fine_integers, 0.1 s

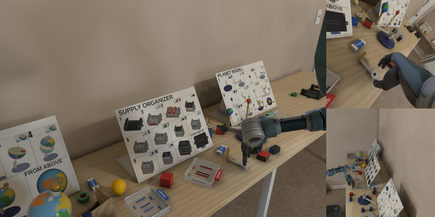R 383 -152 52, 0 0 -100, 46 -89 0, 45, tips 15 17 125, 24 77 125, 6 77 125, -10 40 66, -22 39 60. Base. Camera -100 639 709, 72 -54 -44, -61 -79 -2
38256,-15241,5154,-30506,-7353,63,4538,1456,1675,12477,2366,7720,12535,632,7706,12538,-973,4009,6581,-2163,3888,5955,0,0,0

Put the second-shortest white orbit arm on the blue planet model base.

38319,-15166,2718,-30506,-7356,36,4357,1459,1879,12478,2367,7568,12536,633,7554,12540,-977,4042,6592,-2144,3887,5959,1,-2,0
